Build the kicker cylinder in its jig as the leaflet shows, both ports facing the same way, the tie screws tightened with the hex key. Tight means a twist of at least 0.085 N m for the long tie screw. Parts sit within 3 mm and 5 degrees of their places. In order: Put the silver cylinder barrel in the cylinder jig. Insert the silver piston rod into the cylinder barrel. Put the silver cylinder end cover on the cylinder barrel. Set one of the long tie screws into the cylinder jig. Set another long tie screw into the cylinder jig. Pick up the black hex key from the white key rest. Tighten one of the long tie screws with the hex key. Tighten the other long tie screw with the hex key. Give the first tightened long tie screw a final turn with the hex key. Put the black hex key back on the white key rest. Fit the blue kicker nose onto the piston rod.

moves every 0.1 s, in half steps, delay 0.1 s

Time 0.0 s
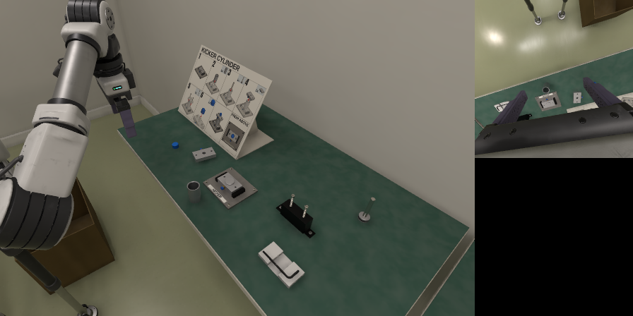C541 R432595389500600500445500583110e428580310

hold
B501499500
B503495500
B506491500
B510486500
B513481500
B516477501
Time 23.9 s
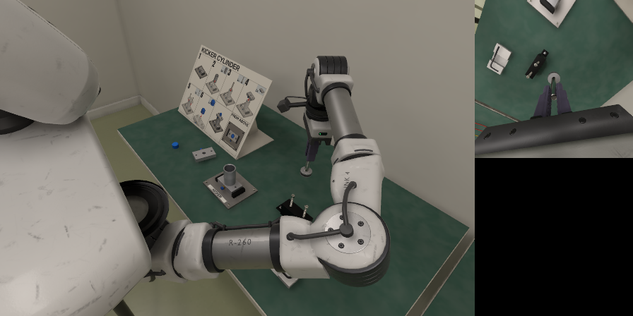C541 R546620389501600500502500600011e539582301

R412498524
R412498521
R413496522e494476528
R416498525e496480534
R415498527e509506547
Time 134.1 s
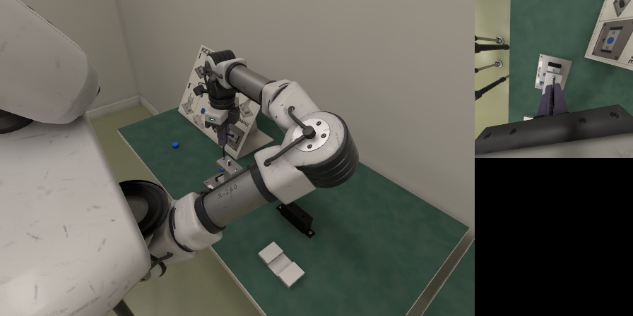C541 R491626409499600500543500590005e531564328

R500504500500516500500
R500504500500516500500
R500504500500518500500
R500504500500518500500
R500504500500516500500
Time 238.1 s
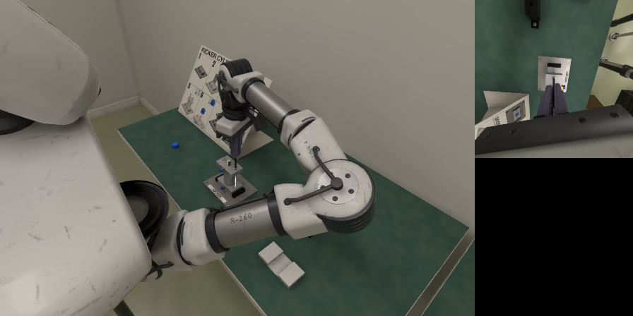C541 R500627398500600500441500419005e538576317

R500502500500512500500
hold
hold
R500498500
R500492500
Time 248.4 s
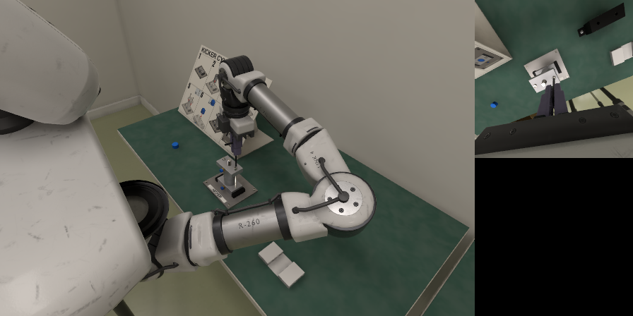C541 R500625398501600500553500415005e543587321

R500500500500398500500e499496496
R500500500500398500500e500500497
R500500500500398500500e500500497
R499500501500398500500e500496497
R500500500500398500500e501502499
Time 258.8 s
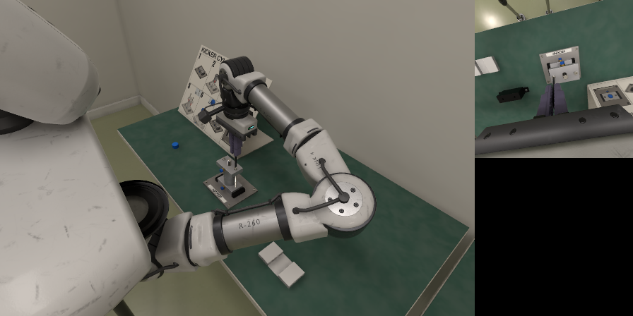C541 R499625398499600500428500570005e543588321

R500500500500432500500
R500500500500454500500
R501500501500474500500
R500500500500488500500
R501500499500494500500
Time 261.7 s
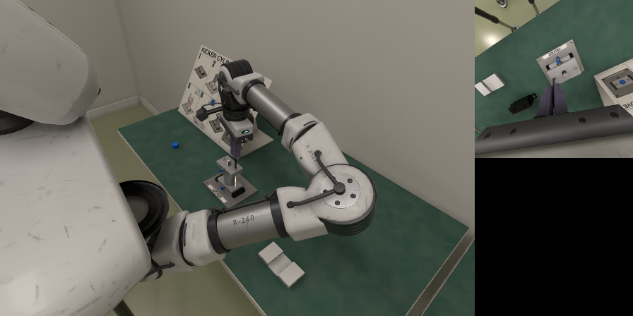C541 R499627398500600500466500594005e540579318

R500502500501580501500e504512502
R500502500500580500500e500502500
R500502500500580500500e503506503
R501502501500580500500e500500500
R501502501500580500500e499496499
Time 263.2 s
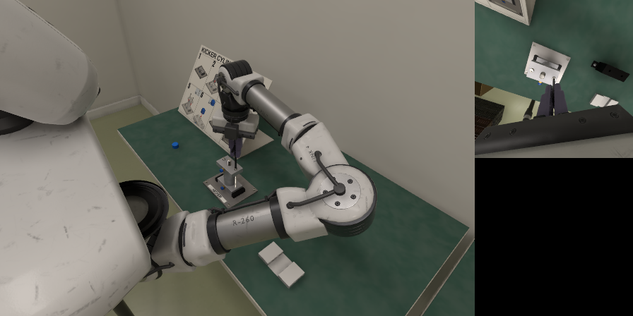C541 R500627398500600501594500465005e540580318

R500502500500580500500e504508504
R500502500500580500500e499498501
R500502500500580500500e499498501
R500500500500580500500e499498501
R500500500500580500500e501504504
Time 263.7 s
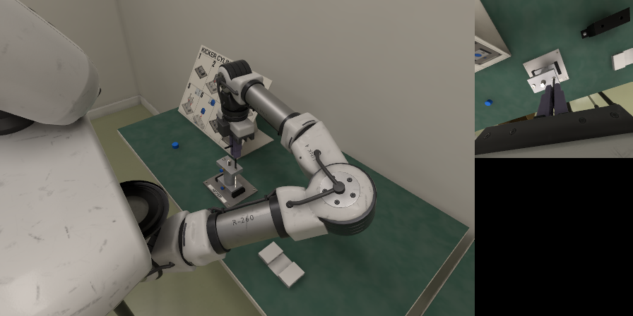C541 R500627398501600501544500410005e540580318

R500500500500580500500e501502501
R500500500500580500500e497492497
R500500500500580500500e500498500
R500500500500578500500
R500500500500568500500e492480491
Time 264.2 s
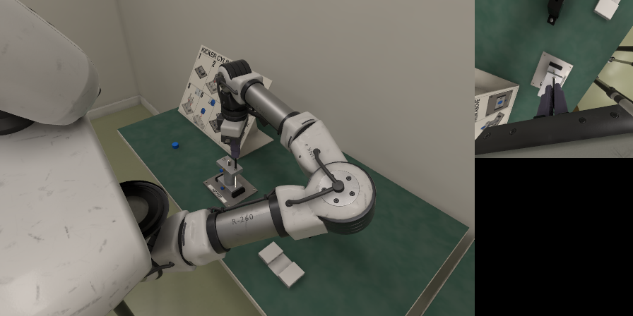C541 R500627398501600500470500405005e540579318

R500502500500554500500
R500502500500534500500
R500502500500520500500
R500502500500510500500
hold
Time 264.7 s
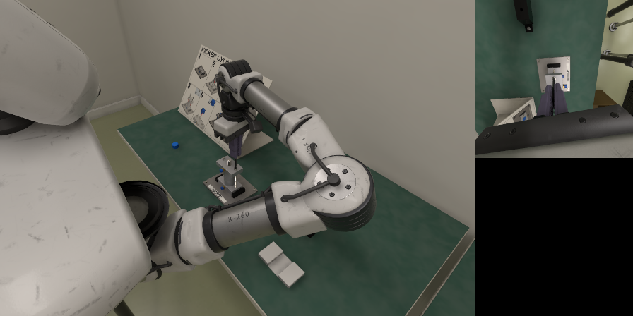C541 R500627398501600499432500426005e538575317

hold
R500498500
R500492500
R500490500
R499492499
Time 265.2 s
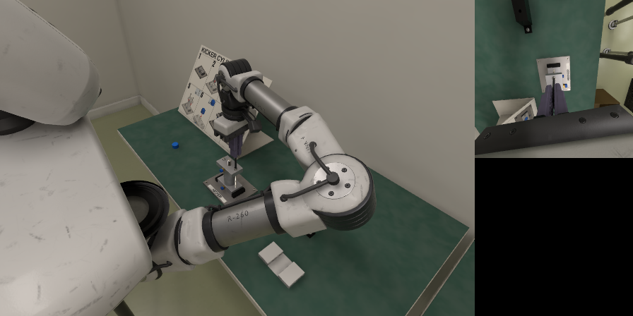C541 R500626398501600499431500427005e537574317

R500496500500494500500
R500498500500484500500
R500500500500460500500
R500500500500436500500
R501500501500418500500e522548517
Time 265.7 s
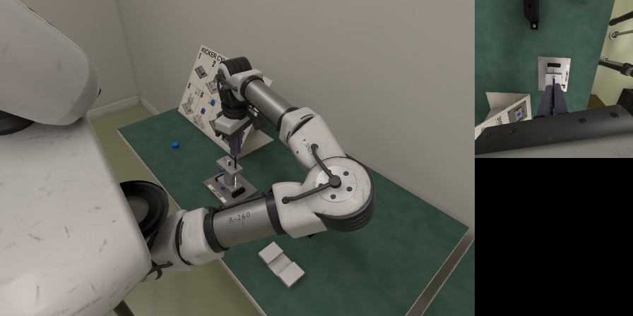C541 R500626398501600500448500414005e538576317

R501500501500406500500
R500500500500400500500
R500500500500398500500e507522510
R500500500500398500500
R500500500500398500500e501504501
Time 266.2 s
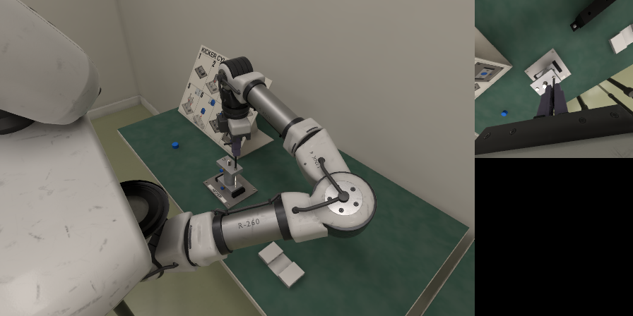C541 R500626398501600500536500407005e543587321

R500500503500398500500e500498497
R501500501500398500500e499496499
R501500501500398500500e499496496
R500500500500398500500e500500500
R497500500500398500500e501504501
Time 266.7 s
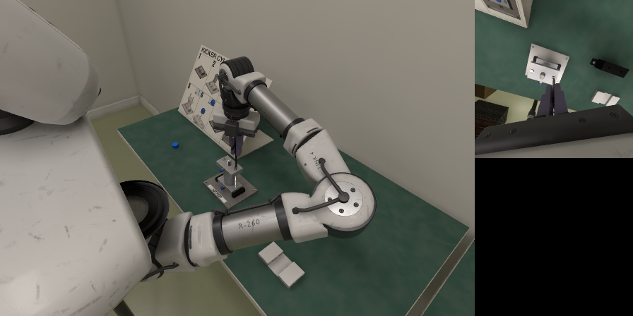C541 R500626398500600501597500476005e543587321

R497500500500396500500e503506500
R500500500500396500500e500498497
R500500500500398500500e502500496
R499500499500398500500e500498497
R499500499500398500500e497494500
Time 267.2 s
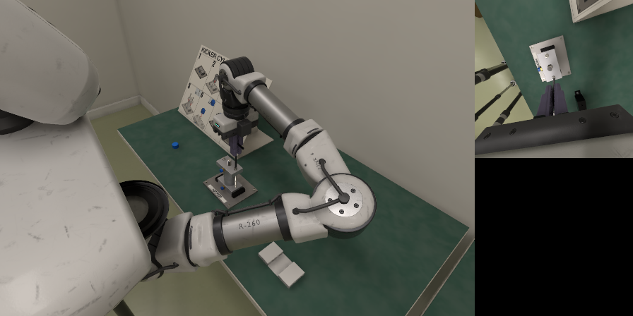C541 R500626398500600501575500567005e543588321

R500500500500398500500e501504501
R500500500500398500500e501504501
R500500500500398500500e501504504
R500500500500398500500e497494500
R500500500500398500500e499498501
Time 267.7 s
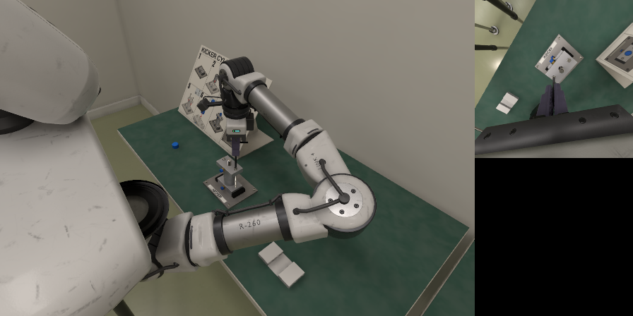C541 R499626398499600500488500599005e543588322

R501500499500398500500e499498501
R500500500500396500500e497492500
R499500499500400500500e499498501
R500500500500416500500e501508507
R500500500500432500500e497494503
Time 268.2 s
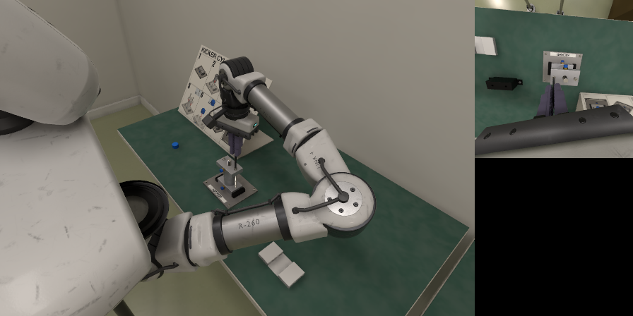C541 R499626398499600500413500548005e543587321

R500500500500454500500e496488498
R500500500500472500500
R500500500500486500500
hold
hold
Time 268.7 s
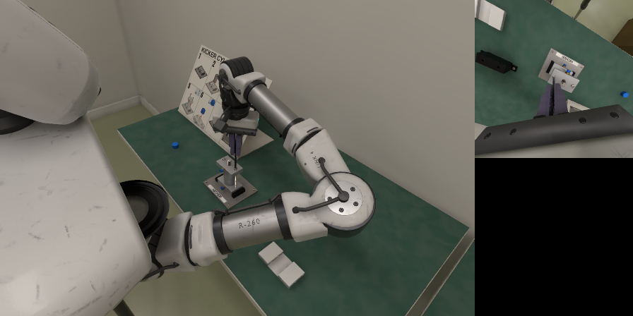C541 R499626398500600499402500519005e543587322

hold
R503502500
hold
R501502499
R500504500500498500500
R500504500
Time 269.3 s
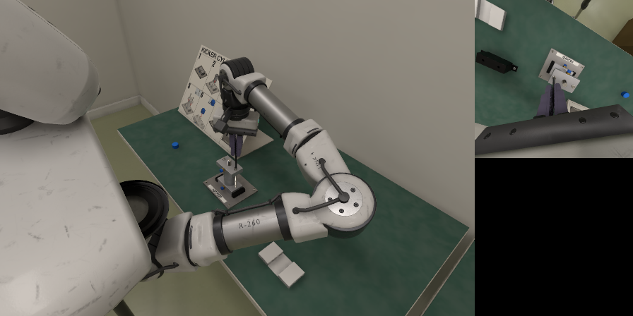C541 R500626398500600499402500519005e543588321

R500504500
R500504500
R500504500
R500504500
hold
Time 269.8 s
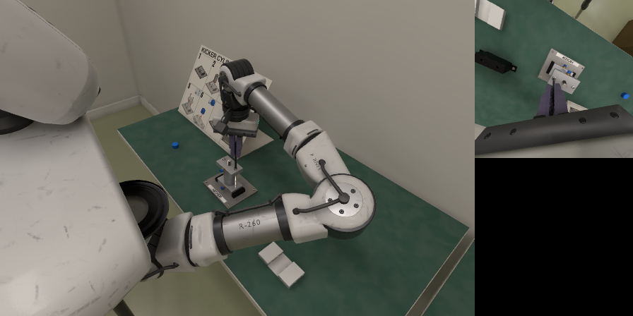C541 R500627398499600499402500518005e543588322

hold
R500500500500510500500
R500502500500520500500
R501502501500528500500
R501500501500532500500
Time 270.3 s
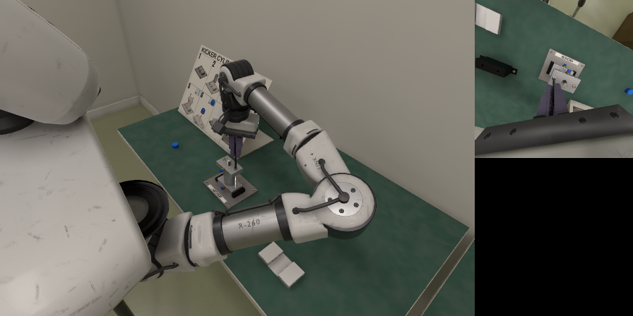C541 R500627398499600499404500528005e543588321

R501500501500536500500
R500500500501536499500
R500500500501536499500
R500500500501536499500
R501500501500536500500e490476493
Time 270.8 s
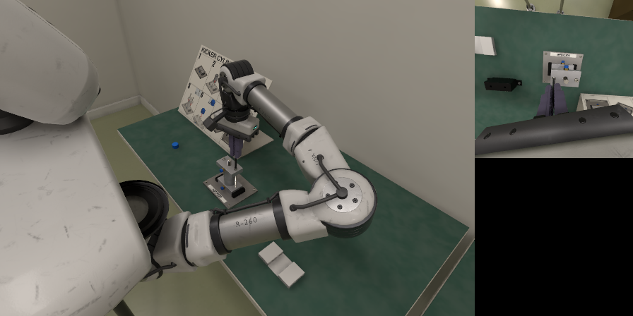C541 R500627398499600500418500558005e542583319

R500500500500536500500
R500502500500536500500
R499502501500534497500e499498501
R500502500500534500500e506514506
R500502500500536500500
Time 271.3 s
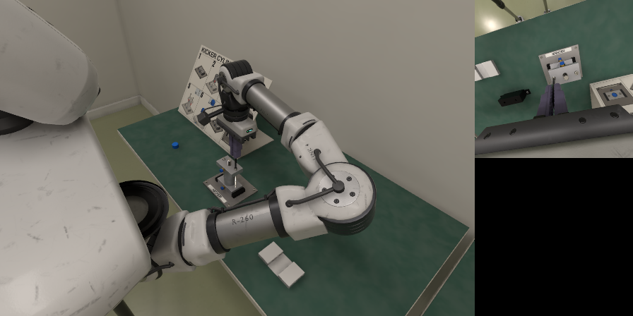C541 R499627398500600500442500582005e540579318

R500502500500536500500e497494497
R501500501500536500500e501506501
R500500500500536500500e507518504
R500500500500536500500
R500502500500534500500
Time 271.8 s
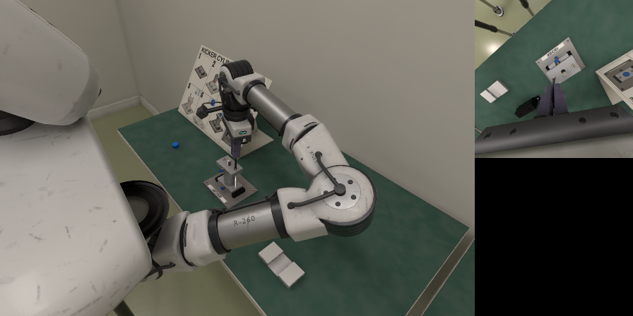C541 R499627398499600500473500596005e541581318

R500502500500534500500
R500502500500536500500e501502499
R500502500500536500500e508518506
R500502500500536500500
R500502500500536500500
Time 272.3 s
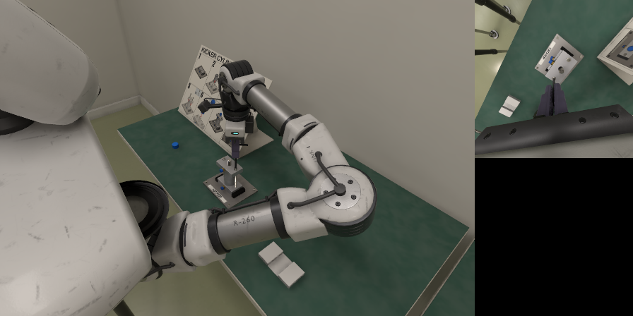C541 R500627398499600500507500600005e540581318

R501502501500536500500
R501502501500534500500e501504501
R501502501500534500500e508520506
R501500501500536500500
R500502500501536499500
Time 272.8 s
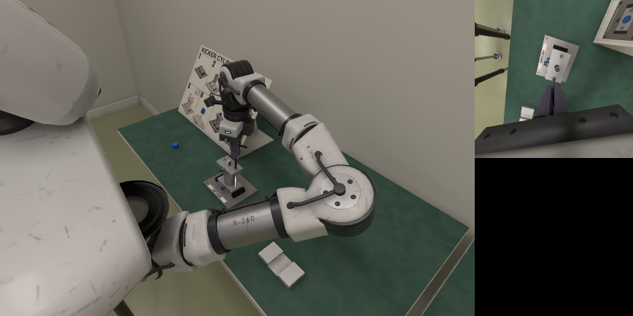C541 R500627398499600500540500592005e540580318

R500502500501536499500e496490496
R501502501500536500500e503506503
R501502501500534500500e507516507
R501502501500534500500
R501502501500536500500e497494497
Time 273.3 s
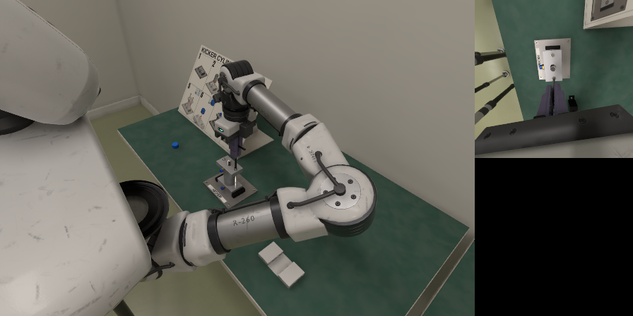C541 R500627398499600500568500573005e540580318

R500502500501536499500e501504501
R500502500501536499500e507516504
R501502501500536500500
R501502501500536500500
R501502501500536500500
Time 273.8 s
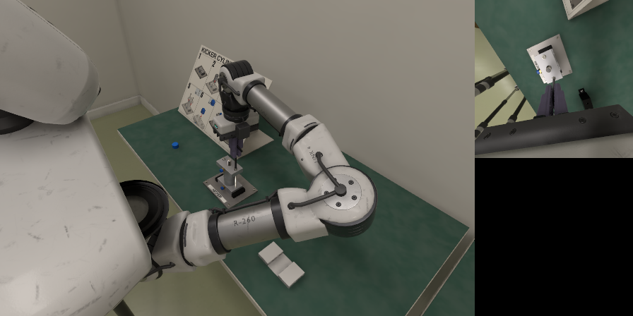C541 R500627398500600500589500546005e541581318

R501502501500534500500e501504501
R500502500501534499500e508520506
R501502501501536499500
R501502501500536500500
R501502501500536500500e494488494
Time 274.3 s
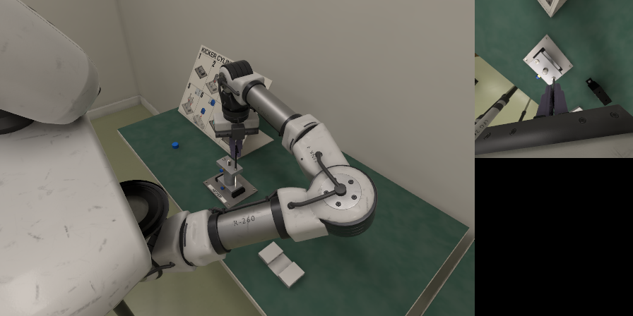C541 R500627398500600501599500514005e540581318

R500502500501536499500e501504499
R500502500501536499500e507518504
R501502501500534500500
R500502500500534500500
R503502500500536500500
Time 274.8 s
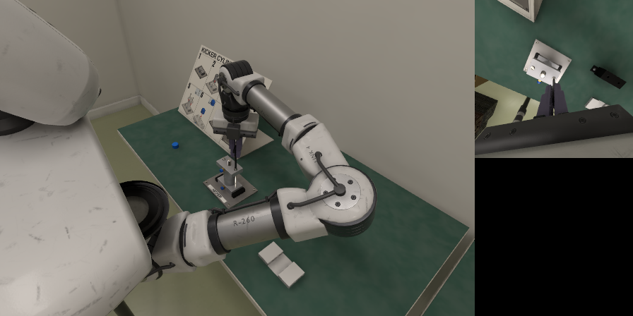C541 R500627398500600500598500480005e540581318

R503502500500536500500e501502499
R503502500500536500500e507518510
R500500500500536497500
R500502500500536497500
R500502500501534499500e494490497
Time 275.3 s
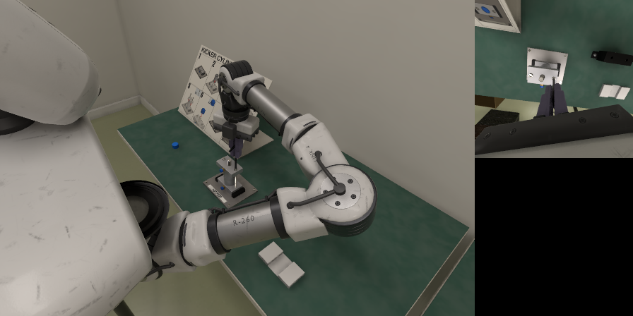C541 R500627398501600501585500448005e540580318

R501502501500534500500e504508502
R501502501500536500500e507516507
R501502501500536500500
R501502501500536500500e499496499
R501502499501536499500e503506500
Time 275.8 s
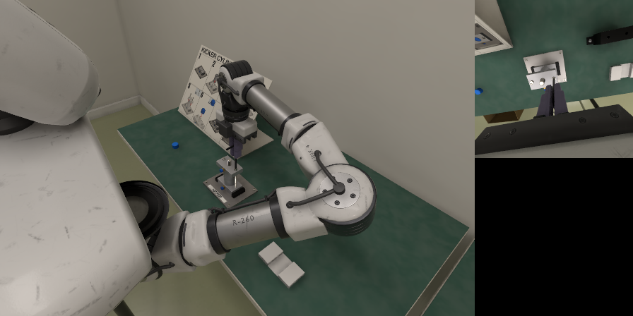C541 R500627398500600500563500423005e540580318

R501502499501534499500e506514503
R503502500500534500500
R501502501499536499500e496490501
R501502501499536499500
R503502500500536500500e501504501
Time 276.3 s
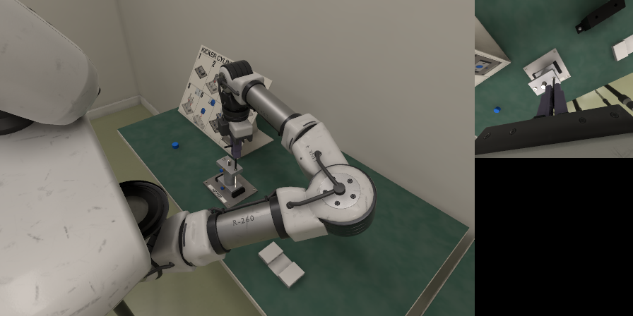C541 R500628398501600500534500406005e540580318

R501502499501536499500e507516504
R500502500500536497500
R501502501499534499500
R501502501500534500500e494490497
R501502501500536500500e503506500
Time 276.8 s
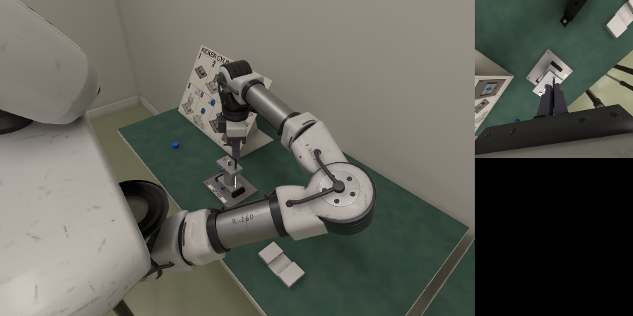C541 R500628398501600500501500400005e540579318

R500502500501536499500e507516504
R500502500501536499500
R501502501500536500500
R501502501500536500500
R501502501500534500500e493486496
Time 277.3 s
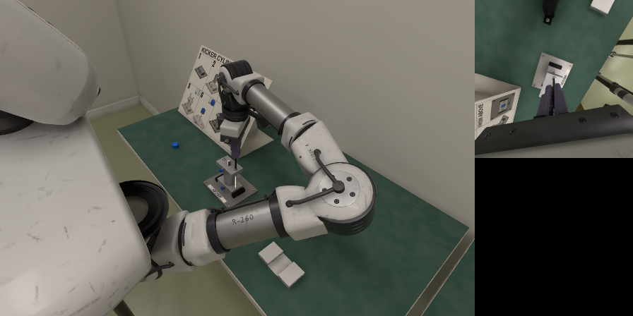C541 R500628398500600499467500406005e540579318

R500502500501534499500
R500502500501534499500
R500502500500530500500e496490498
R500502500500524500500e504508504
R500502500500516500500e508518509
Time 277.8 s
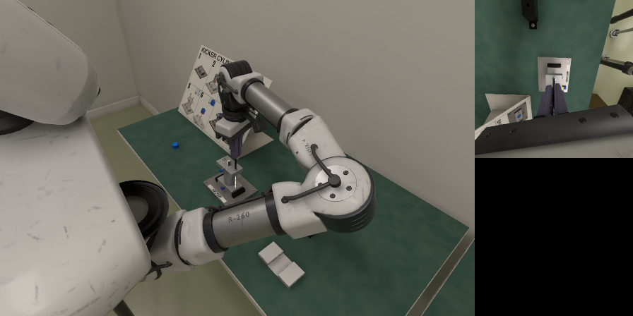C541 R500628398500600500440500420005e538575316

R500502500500508500500e508520509
Re506514506
R500502500500500500500
hold
hold
R500498500
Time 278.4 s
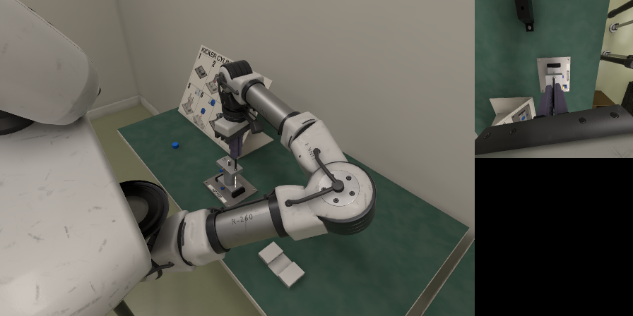C541 R500628398500600500435500424005e540578318

R500492500
R500490500
R500490500
R501496501500494500500
R500500500500484500500
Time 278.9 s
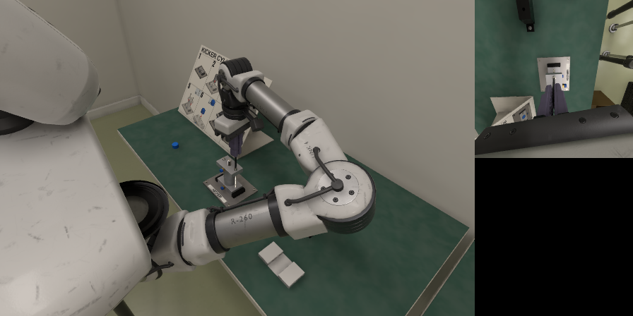C541 R500626398500600500436500424005e539578318

R500500500500460500500
R500500500500438500500
R500500500500418500500e517544517
R500500500500404500500
R500500503499400499500e508522511
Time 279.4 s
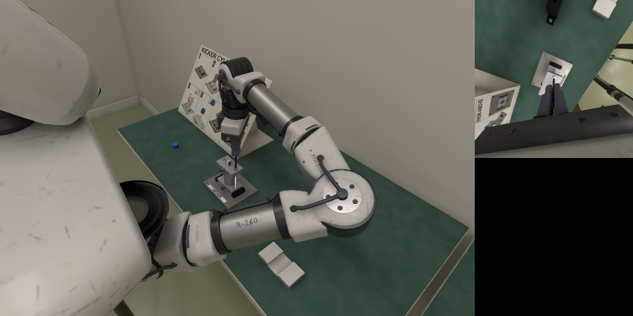C541 R500626398500600500484500401005e542584320

R499500501499398499500e503504503
R500500500500398500500e500498497
R500500500501398501500e499496493
R500500500500398500500e501502499
R500500500500398500500e501504501
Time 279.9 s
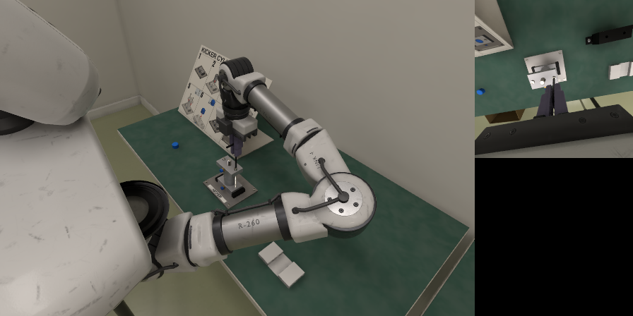C541 R500626398500600500572500431005e543587321

R499500501500398500500e503506500
R500500500500398500500e499496496
R500500500500396500500e500498497
R500500500500398500500e502500496
R500500500500398500500e503508503
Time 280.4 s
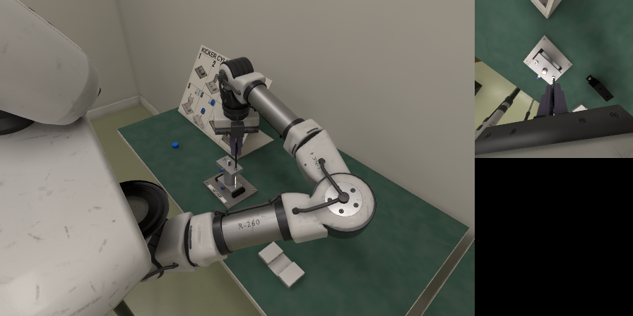C541 R500626398500600501598500520005e543587321

R500500500500398500500e501504501
R499498499500398500500e499496499
R499498499500398500500e500500500
R499500499500396500500e499496499
R500500500500396500500e499496499
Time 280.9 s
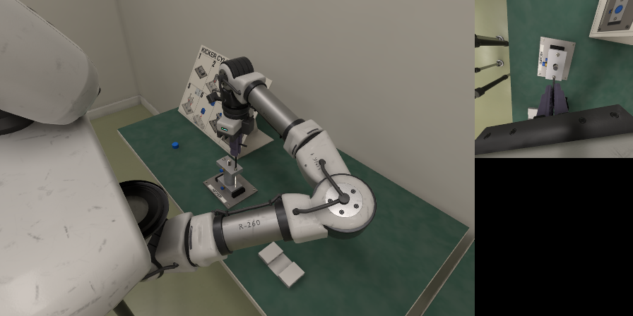C541 R500626398500600501539500592005e543588321

R500500500500398500500e499496499
R500500500499398501500e501504504
R501500499500398500500e500504506
R500500500500398500500e500498500
R500500500500398500500e500500503
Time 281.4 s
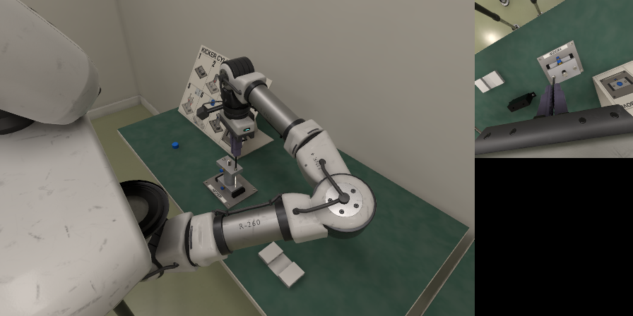C541 R500626398499600500447500585005e543588321

R500500500500400500500e497492500
R500500500500414500500e499498501
R500500500500434500500
R500500500500454500500e500500500
R500500500500472500500e493476490
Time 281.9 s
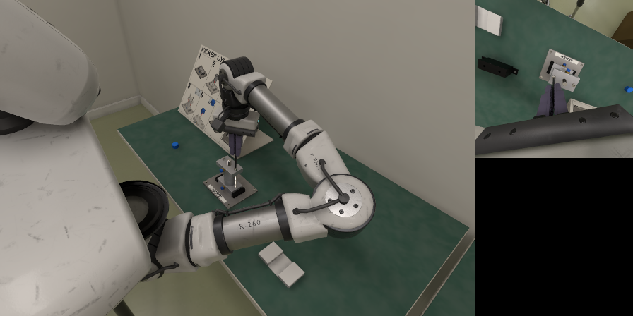C541 R499626398499600499403499523005e543589322

R500500500500486500500
hold
hold
hold
hold
hold
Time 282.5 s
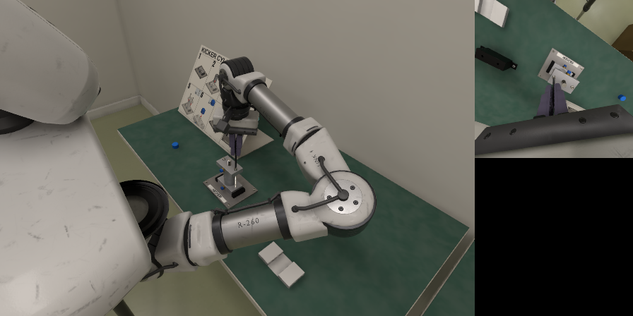C541 R500626398500600499401500513005e543586321

R500502500
R500504500
R500504500
R500504500
R499504499
R499504499
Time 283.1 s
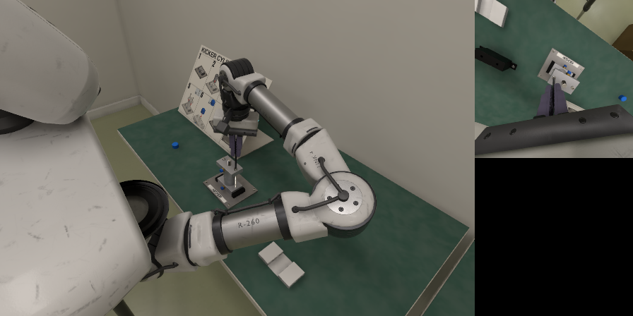C541 R500627398500600499401500513005e543587321

R500504500
R500504500
hold
hold
R500500500500504500500
R500500500500510500500
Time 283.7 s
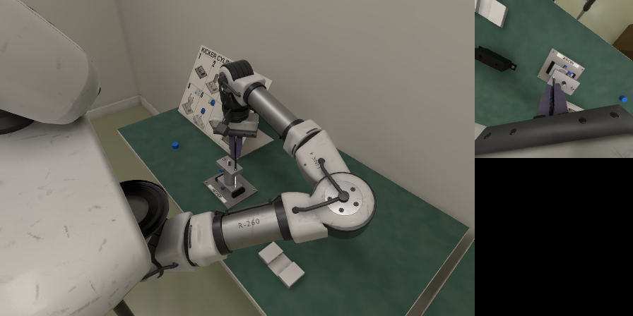C541 R499628398500600499401500513005e543587321

R500500500500514500500
R500500500500514500500
R500502500500514500500
R501502501500514500500
R501502501500514500500
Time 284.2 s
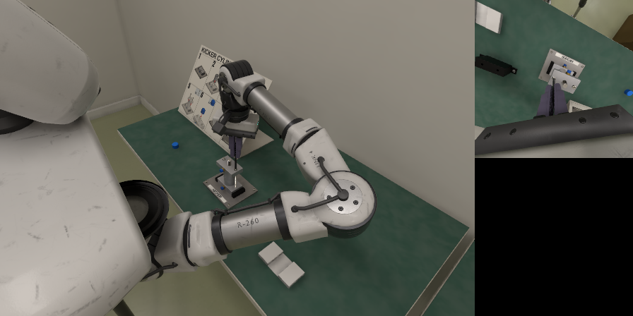C541 R499628398500600499403500525005e542585320

R501502501500514500500
R501502501500514500500e494486494
R501502501500514500500
R500502500501514499500
R500502500501514499500
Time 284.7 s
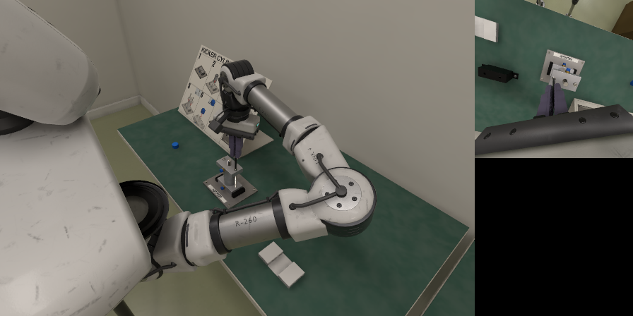C541 R500628398499600499407500537005e541583320

R500502500501514499500
R500502500500514500500
R500502500500514500500
R500502500500514500500
R500502500500514500500
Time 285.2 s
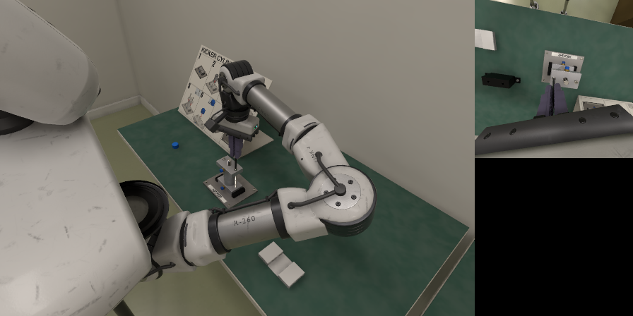C541 R499628398499600499413500549005e541581319

R500502500500514500500
R500502500500514500500
R500502500500512500500
R501502501500512500500
R501502501500514500500
